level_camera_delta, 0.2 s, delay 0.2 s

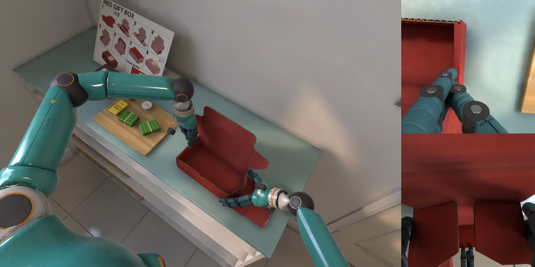R 181 796 321, -62 63 47, -61 -1 -79, 126, tips 0 -77 144, 12 75 147, -12 77 145. L -3 730 478, 8 100 -6, -79 10 60, 0, tips 0 -22 143, 12 -23 158, -12 -22 157. Base. Camera 1645, 5 82 56, 100 -7 0

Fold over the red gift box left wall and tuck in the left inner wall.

R501500501t500502501i500500500m500498501 L495499503501500502500t500484489i500510499m500508499 B500500500
